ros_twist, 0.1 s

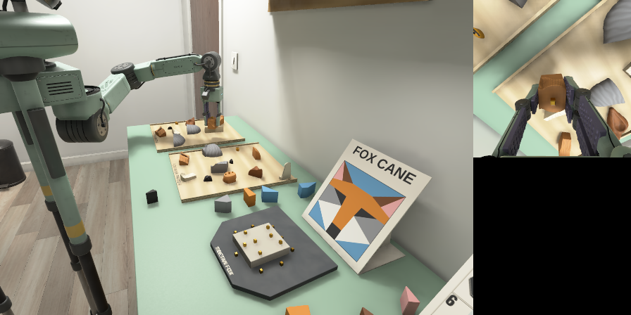R 713 -32 938, 0 0 -100, -48 88 0, 34. Base. Camera 11 -869 1311, 64 62 -45, 71 -71 2

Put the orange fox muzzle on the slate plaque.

twist: {linear: {x: -0.094, y: -0.155, z: 0.070}, angular: {x: 0.01, y: -0.01, z: -0.63}}
gripper: {position: 0.026}
cmd_vel: {linear: {x: 0.000, y: 0.000}, angular: {z: 0.00}}
